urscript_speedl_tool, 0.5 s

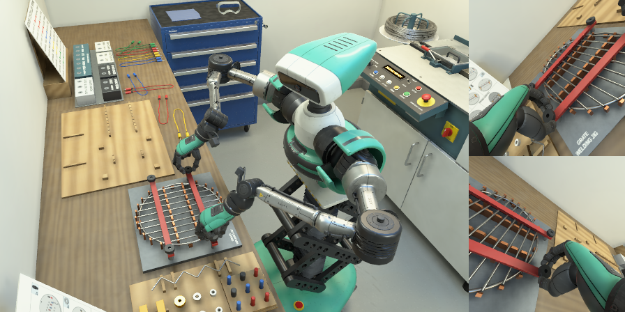R -153 899 1045, 0 100 -2, -99 -1 -16, 21, tips 15 29 124, 24 64 126, 6 66 126, -10 43 56, -22 42 51. L -50 899 745, 1 100 -1, 100 -1 7, 21, tips 16 -28 124, 24 -63 125, 7 -65 125, -10 -43 56, -22 -42 51. Base. Camera 965, 1 63 78, 100 -1 0

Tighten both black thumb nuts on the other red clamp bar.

speedl(in_tool([0.001, -0.001, 0.001, 0.00, 0.00, 1.51]), a=5) # right
rq_move(238) # right
set_thumb([0.000, 0.000, 0.000]) # right
set_index([0.000, 0.000, 0.000]) # right
set_middle([0.000, -0.003, -0.002]) # right
set_ring([0.000, 0.000, 0.000]) # right
set_little([0.000, 0.000, 0.000]) # right
speedl(in_tool([0.000, 0.000, -0.001, 0.00, 0.00, 1.67]), a=5) # left
rq_move(239) # left
set_thumb([0.000, 0.000, 0.000]) # left
set_index([0.000, 0.000, 0.000]) # left
set_middle([0.000, 0.000, 0.000]) # left
set_ring([0.000, 0.000, 0.000]) # left
set_little([0.000, 0.000, 0.000]) # left
set_base([0.000, 0.000, 0.000])
